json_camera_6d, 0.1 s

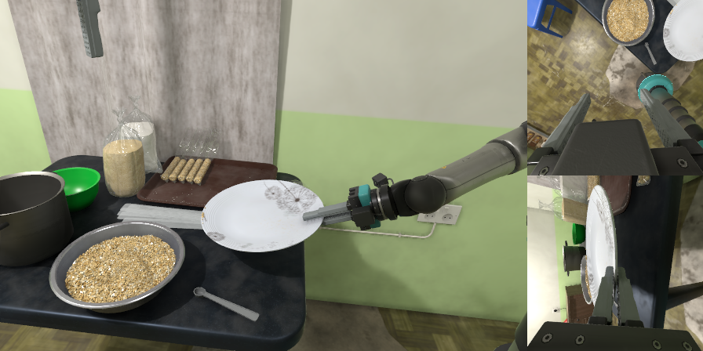R 100 94 709, -86 26 44, 42 84 33, 6. L -190 -108 271, -5 88 47, 77 -26 58, 80. Camera 510, 5 -88 -47
{"right": {"position": [0.100, 0.094, 0.709], "rotation": [0.286, -0.469, 0.836, 0.421, 0.845, 0.330], "gripper": 0.006}, "left": {"position": [-0.190, -0.108, 0.271], "rotation": [-0.638, -0.387, 0.666, 0.769, -0.263, 0.583], "gripper": 0.080}}

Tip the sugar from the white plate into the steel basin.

{"right": {"position": [0.107, 0.113, 0.711], "rotation": [0.334, -0.441, 0.833, 0.352, 0.878, 0.324], "gripper": 0.000}, "left": {"position": [-0.189, -0.108, 0.271], "rotation": [-0.638, -0.388, 0.666, 0.769, -0.262, 0.583], "gripper": 0.080}}
